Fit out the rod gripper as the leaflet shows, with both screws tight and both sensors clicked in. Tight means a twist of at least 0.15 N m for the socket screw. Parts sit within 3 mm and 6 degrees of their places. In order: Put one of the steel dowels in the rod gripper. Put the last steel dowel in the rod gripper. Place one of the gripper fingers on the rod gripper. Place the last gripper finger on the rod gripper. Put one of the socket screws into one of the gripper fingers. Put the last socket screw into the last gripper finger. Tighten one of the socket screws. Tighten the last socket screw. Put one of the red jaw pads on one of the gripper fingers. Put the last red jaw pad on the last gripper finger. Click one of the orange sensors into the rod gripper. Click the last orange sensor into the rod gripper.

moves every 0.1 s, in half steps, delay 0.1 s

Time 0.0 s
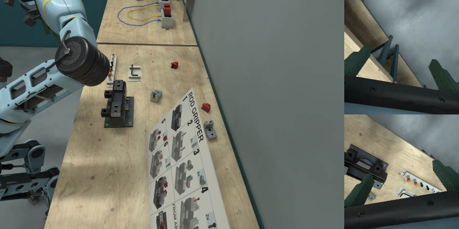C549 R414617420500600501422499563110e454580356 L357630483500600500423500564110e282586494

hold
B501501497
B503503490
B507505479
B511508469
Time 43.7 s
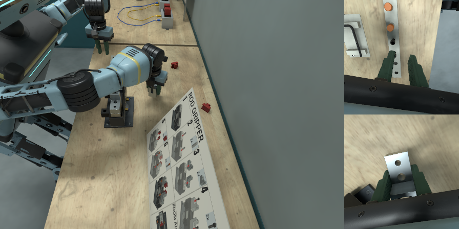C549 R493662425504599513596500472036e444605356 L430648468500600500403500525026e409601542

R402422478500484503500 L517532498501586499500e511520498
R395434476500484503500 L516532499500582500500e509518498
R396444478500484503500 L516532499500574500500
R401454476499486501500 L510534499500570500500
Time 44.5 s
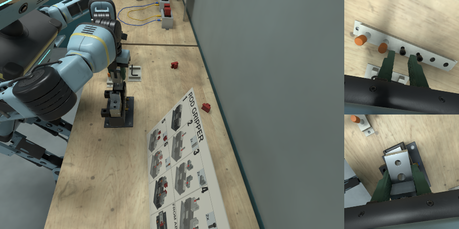C549 R457640416502599514600499492036e438587333 L436662467500600500481500598026e413609541

L501530501
L499514501
hold
L500500500500500500500
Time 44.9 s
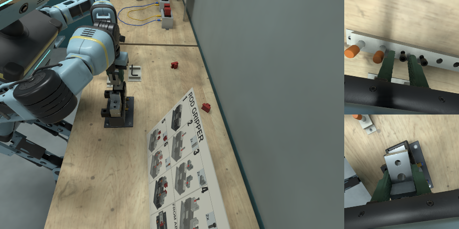C549 R456641416501599514600500493036e438588332 L436668468500600500489500599026e413612541

hold
L500500500
R503504503
R505510506499500501500
R505514506e501498510
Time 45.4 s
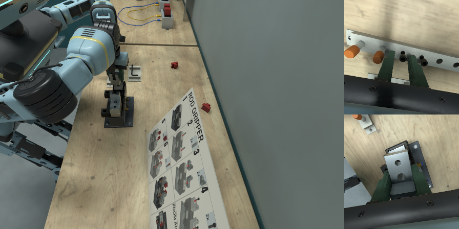C549 R456642416501599514600500493036e438588333 L436668468500600500489500599026e413612541

R503514503e501500507
R500512500500494500500 Le500494500
R499510499500486500500
R500510500501478499500
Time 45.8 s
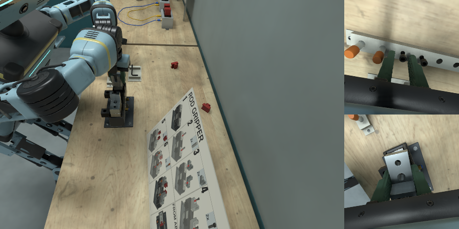C549 R457645417500599513600500495036e439589334 L436668468500600500489500599026e413611541

R500510500500476500500
R500512500500482500500
R499518501
R500516500
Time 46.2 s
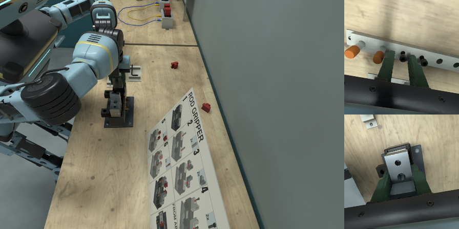C549 R457647417498599513600500510036e440591334 L436668467500600500489500599026e413611541

R500506500
hold
hold
L500500503
L498500504
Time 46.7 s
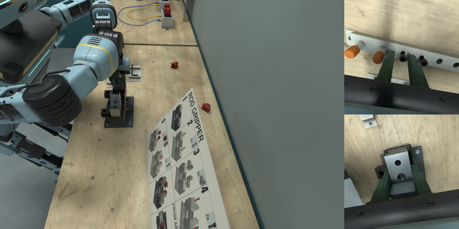C549 R457649417499599514599500511036e440592334 L436668468500600500489500599026e413611541

hold
hold
hold
R500504500499500501520 L500500500500500500474
hold
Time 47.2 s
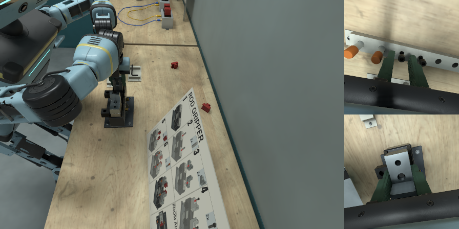C549 R457649417499599514599500511036e440592334 L436668468500600500489500599026e413611542

R500504500
hold
R500486500 L500488500
R500462500 L500466500
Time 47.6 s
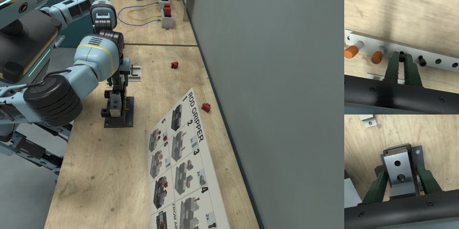C549 R457649417498599513599500511056e440592334 L436668468500600500489500599011e413611542

R499436496500496500500 L499440499
R495416488499492499500 L500420497500502500500
R488414463497486497500 L502400490500506500500e505452488
R478428425497476497500 L504384480500508500500e514440474
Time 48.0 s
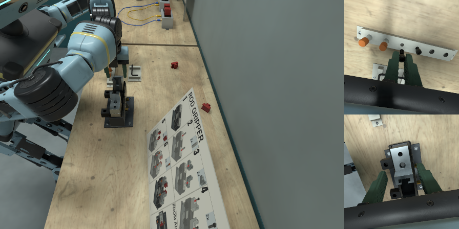C549 R456634415499599512599499515056e438587334 L436653468500600500490500600011e412607541

R470454395496472498500e465484410 L509378459500508500500e531434456
R466478382494472497500 L516386437501508501500e547432436
R464492376494472497500 L521410413501510501500e560434417
R464500376496472498500 L528442391500510500500e565444401
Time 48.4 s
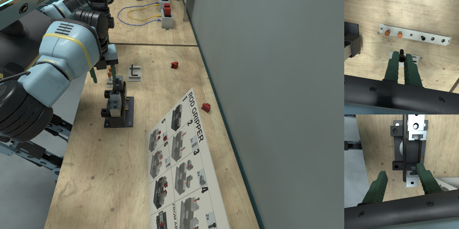C549 R450626393500600509594497534056e431583317 L439628458500600500497500600011e418593533

R462502378494472500500 L532470377500510500500e565458390
R462502378494472500500 L534488370500510500500e561470380
R464502379494472500500 L534498370499508499500e553480380
R465508381494474500500 L534502370499508499500e543488378
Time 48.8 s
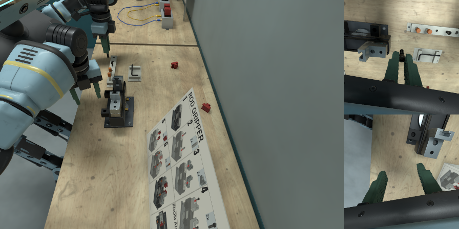C549 R442626366500600506585497553056e419589294 L445622431499600501504499600011e432583509

R466522391494474500500 L535502372499510499500e533492376
R471540405494474500500 L536504370499510499500e522494372
R478558425494476500500 L535506374499508499500
R484572450496480501500 L532512380499508499500
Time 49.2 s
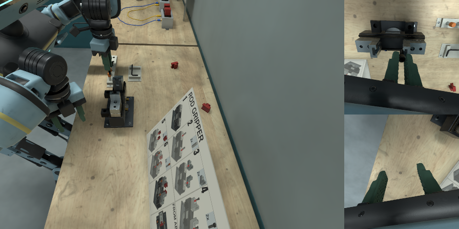C549 R436632344500600502573498569056e403598278 L453623403500600501511499599011e440580482

R490570471497484500500 L530522392499508499500
R496560487497490500500 L527538408499508499500
R499540496497494500500 L522550435499506499500
R500518500 L513554467499504499500
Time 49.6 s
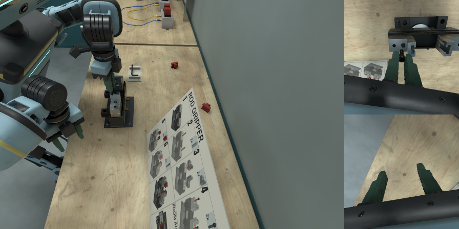C549 R434646338500600500565500576056e397606272 L458628381500600501517499599011e440584457

L506542489
hold
hold
hold
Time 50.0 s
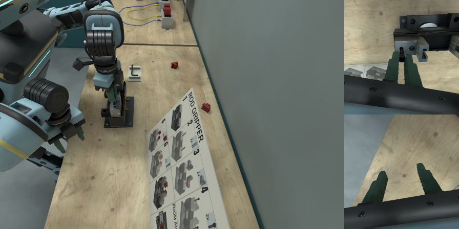C549 R434647338500600499565500576056e397607272 L459635379500600500518500598011e441589453

L503512500499500501500
R500500500 L503522500499498501500
L503520500499484501500e501500501
L501512499500470500500
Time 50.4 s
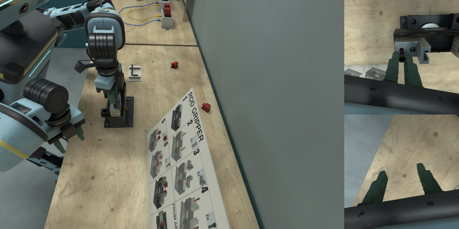C549 R434647338500600499565500576056e397607272 L460638379500600499516501599011e442590454

L500510500500464500500
L499512499500464500500
L500518500500478500500
L500522500
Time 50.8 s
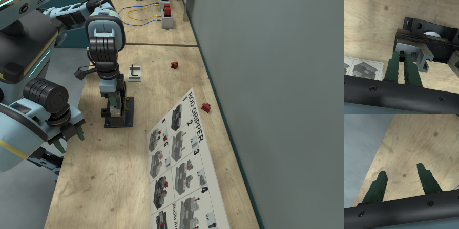C549 R434647338500600499565500576056e397607272 L460640378500600500491500600011e442589454

L500522500
L500518500
hold
hold
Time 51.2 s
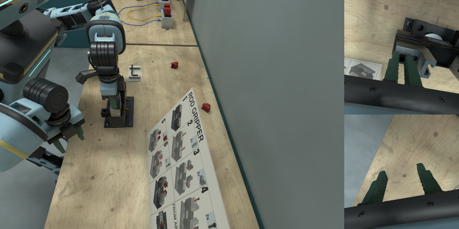C549 R434647338500600499565500576056e397607272 L459644379500600499490501600011e443591454

hold
L503510500500500500515
hold
L500508500
hold
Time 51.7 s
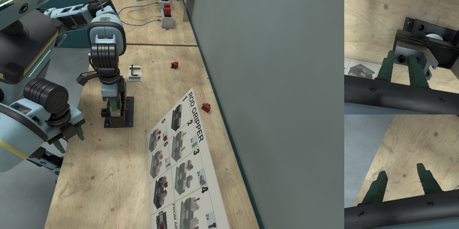C549 R434647338500600500565500576056e397607272 L460645379500600500490500599026e443592454

L499484501500496500500
L500460503500492500500
L496438520500478500500
L488420549500454500500
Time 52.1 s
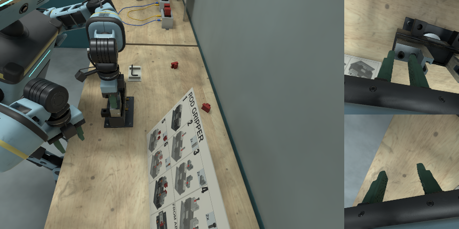C549 R434647338500600500565500576056e397607272 L460639379500600499485501599026e442590454

L479420581500436500500
L473438605499428501500e483444607
L470460619500426503500
L468474626501428501500
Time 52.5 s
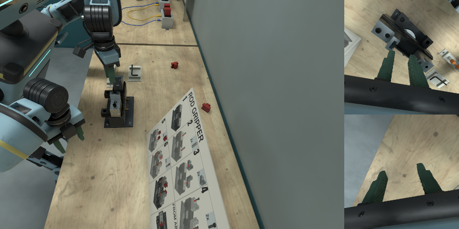C549 R434647338500600500565500576056e397607272 L455625398501600499441501581026e439579470

L468486629501430501500
L468492629500430503500e465500628
L469498627500432503500e463514623
L469504627501434501500e459524618
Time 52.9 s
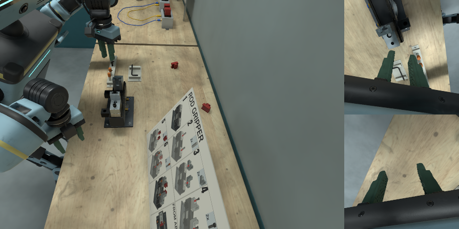C549 R434647338500600500565500576056e397607272 L448621425500600499408501540026e433575498

L471512623501434501500e455534611
L471522617501434501500
L475532609501436501500
L475542601501436501500e446552586
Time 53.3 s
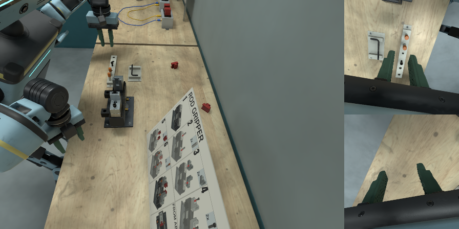C549 R434647338500600500565500576056e397607272 L442625451501600499400501492026e422581522

L477552591501438501500e449562578
L482562581501440501500e448558565
L487570566501446501500e452550551
L489578550501452501500e457546544
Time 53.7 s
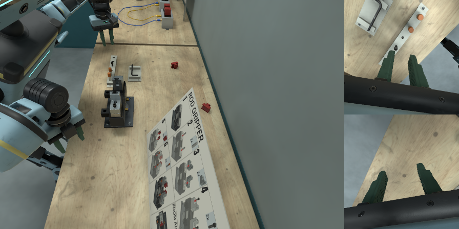C549 R434647338500600500565500576056e397607272 L437636470500600500414500449026e410593539

L491580538500456500500
L493580528500460500500
L496578517500468500500
L498574510500474500500
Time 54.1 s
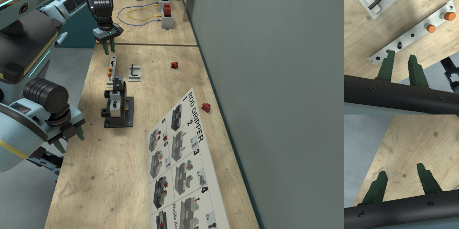C549 R434647338500600500565500576056e397607272 L435654477500600500434500425026e402603547

L500566506501482499500
L500552503501490499500
L500534500
hold
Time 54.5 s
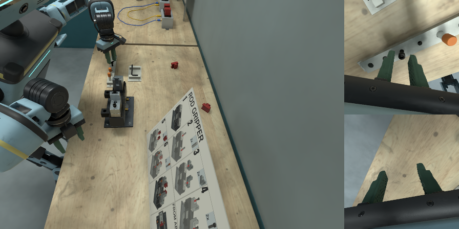C549 R434647338500600500565500576056e397607272 L435667478500600500444500417026e402609548

hold
L500500500
hold
R500500500500500500470 L500500500500500500474
hold
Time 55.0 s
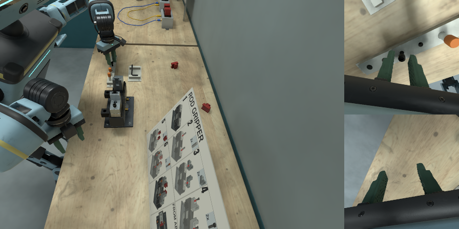C549 R434647338500600500565500576055e397607272 L435668478500600500443500418026e402609548

hold
hold
hold
hold
R505492506 L500490500
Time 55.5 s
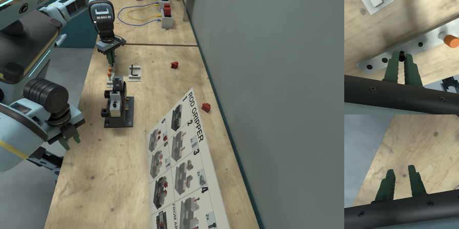C549 R434647338500600500565500576026e397607272 L435668478500600500443500418012e402609548

R513478521 L500470500e496484501
R528466542 L503452492500490500500e506470492
R543462566e571462549 L508440476499472501500
R555464582e583460565 L518434451499450501500
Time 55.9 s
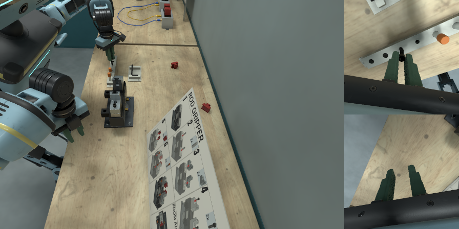C549 R438642345500600500565500576026e402604276 L435660477500600500448500414012e402606547

R560468591e584464575 L528434424500430500500
R559474589e577468582 L535438404500418500500
R556476586e565470581 L538442396500414500500
R554482583 L538448393499416499500
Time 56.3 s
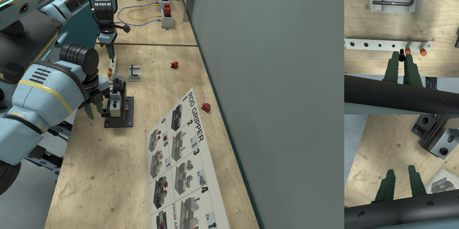C549 R450635364499600499565501576026e420596292 L442646460500600501499501400012e415594535

R550490579 L538452396499418499500e563460403
R539506562 L536458400497420500500e553470406
R524522535 L535462404497424500500
R511524512 L532468410499428499500
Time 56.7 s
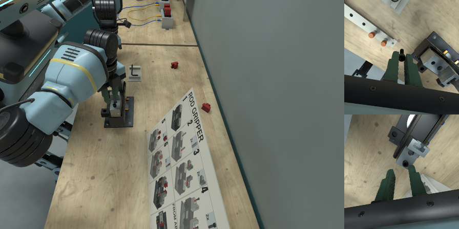C549 R460634379499600499564501576026e431593308 L450636438500600501556501417012e429583514

R501512501 L528476418499432499500
R500502500 L523494439499444499500
L515514465500464500500
L506520486500482500500
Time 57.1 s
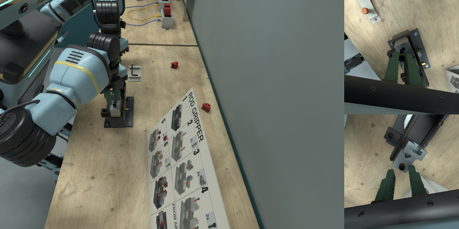C549 R460637380500600500565500576026e432594309 L455633422500600501587500450012e434576497

hold
L499502499499498499500
hold
L500500500
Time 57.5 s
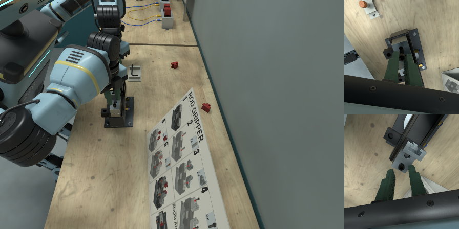C549 R460637380500600500565500576026e432594309 L456635421500600500589500455012e435577495

R500508500 L500504500
R499522499 L499510501500500503500
R499528499 L496514501501492504500
R499526499 L499512501501476501500
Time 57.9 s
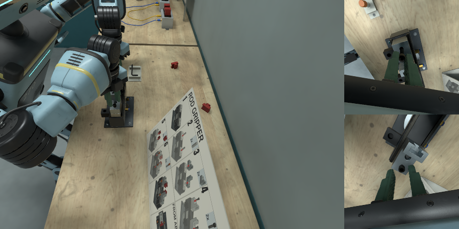C549 R460640380500600500564500576026e432595308 L456637421499600500590501456012e435577495

R500518500 L500510500500466500500
L500510500500462500500
R500502500 L500514500500470500500
L500520500499486499500
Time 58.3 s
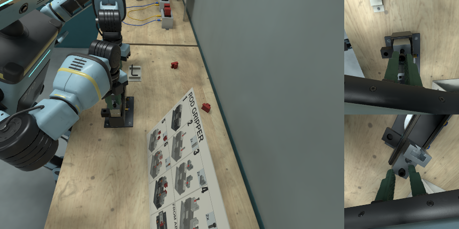C549 R460643380500600500565500576026e432597308 L455639421499600501598501479012e435577495

L500524500
L500522500
L500514500
hold
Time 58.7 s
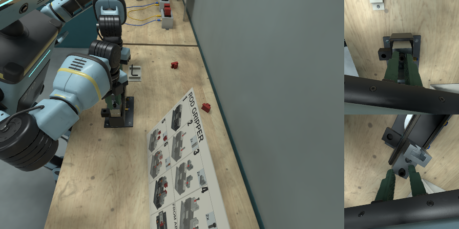C549 R460643380500600500564500576026e432598308 L455643421499600500598501482012e436578495

hold
R500500500500500500481
hold
hold
hold
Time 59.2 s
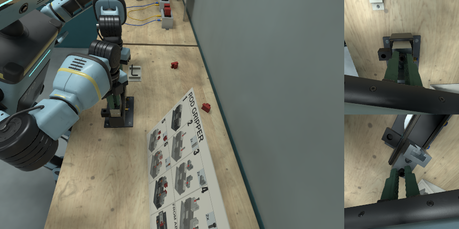C549 R460643380500600500565500576012e432598308 L455643421499600500598501482012e436578495

R500500500500524500500 L499504499499526499500e500500500
R500500500500570500495 L499504499500570497500
R499500499500602500500e493482498 L499504499501602499500
R499502499499610499500 L497504500500612500500
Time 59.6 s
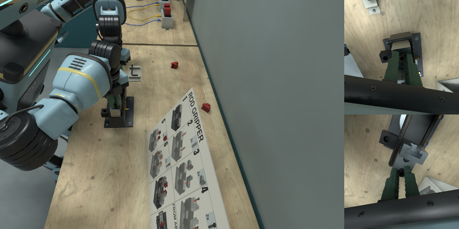C549 R460643380500600500581500559012e432597308 L455644421500600500592500460012e436579496

R499502499499610499500 L499504501500612500500
R499502499499612499500e493480501 L499506501501614501500
R499504499500614500500 L499506501501616501500
R499504499500612500500 L499506501500614500500e510526502
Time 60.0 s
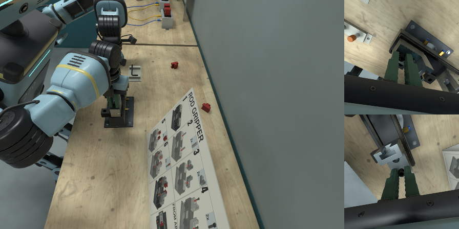C549 R460643380500600500598500481012e431593308 L455644421500600500533500405012e439585497

R499504499499612501500e493478504 L499506501500614500500
R499504499499612501500 L499506501501614499500
R497504500497612500500 L500506500503614500500
R497502500497612500500e491474505 L500506500501614501500
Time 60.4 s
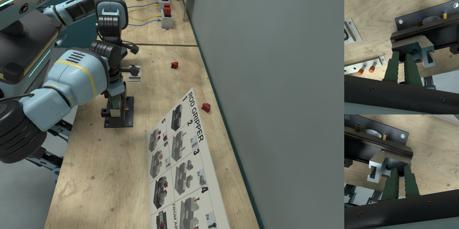C549 R460643380500600501551500414012e429588308 L455644421501600500451500413012e441591498

R497502500500612500500 L500506500501614501500
R497502500500612500500 L501506501500614500500
R497502500499612501500e490474509 L500506500500614500500e506520500
R499502501499612501500 L500506500500614500500
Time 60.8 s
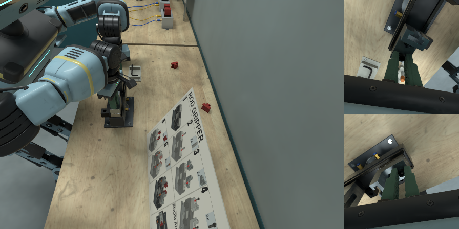C549 R460643380501600501470501405012e427583309 L455644421500600500402500478012e443596497

R499502501499612501500 L500506500500614500500
R499502501500612500500 L500506500500614500500
R499502501500612500500e487468512 L500506500501614499500e506516497
R499502501499612501500 L500506500501614499500
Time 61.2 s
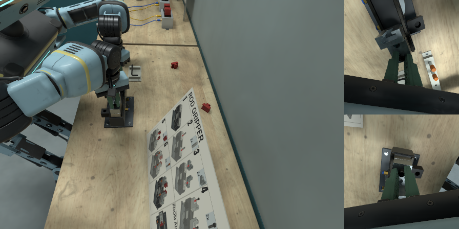C549 R460643380500600500409500459012e425578311 L455644421500600499418500558012e444600497

R499502501499588501500 L500506500501590501500
R500502500500542500500 L500506500501544501500
hold
hold
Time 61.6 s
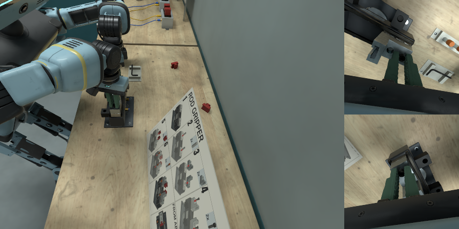C549 R460643379500600500402500518012e423573313 L456644421500600500466500594012e444602497

R500502500500500500510 L500506500500502500510
R500502500500500500507 L500506500500502500507
R501500501500498500500
hold
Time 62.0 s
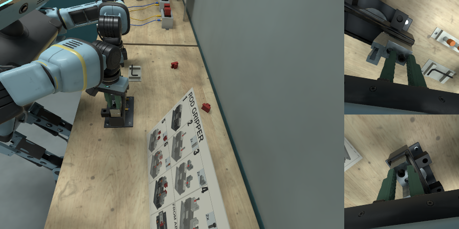C549 R460643380500600500402500519019e423573313 L456644421500600500467500594019e445603497

R500500500500492500500 L499498501500492500500
R500500500500452500500 L499498501500452500500
R499500501500408500500e516536485 L500500500500408500500e496482501
R500502500500388500500 L500500500500388500500
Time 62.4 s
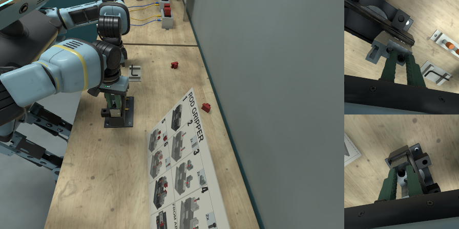C549 R460643380500600500400500504019e423574313 L455644421500600500453500588019e444602497

R501502499501386501500 L500498500500384500500
R500500500500384500500 L500498500499384501500e494480503
R500500500500384500500 L500500500499386501500
R500500500500384500500 L500500500499384499500
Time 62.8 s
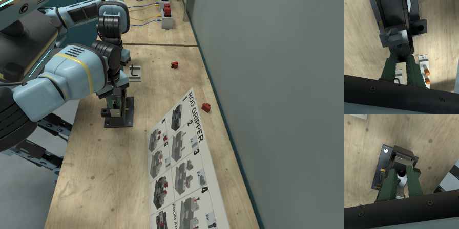C549 R460643380500600500431500427019e427582310 L455644421500600500403500523019e443598497

R500502500500384500500 L500500500500384500500e493478501
R500500500501384501500 L500498500500384500500
R500500500501384501500 L500500500500384500500
R500500500500384500500 L499500499500384500500e492476500
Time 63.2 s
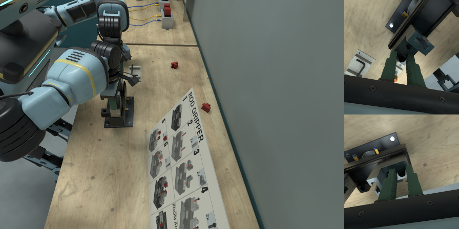C549 R460643380500600500511500401019e429588308 L455644422500600500419500441019e442593497

R500500500500386500500e506518497 L499500499500386500500
R499500499500390500500e501506499 L500498500499390499500
R500500500500392500500 L500498500499392499500
R500500500501390501500e503512497 L500500500499390501500
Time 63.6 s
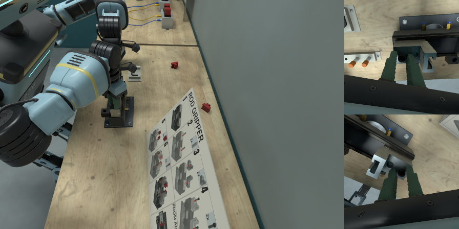C549 R460643380500600500582500442019e430592308 L455644421500600500491500400019e440588497

R500500500501386501500 L499500499499386501500e488470495
R500500500500386500500 L500500500500386500500
R500500500500384500500 L500498500500386500500
R500500500500384500500e506518500 L500500500499384501500
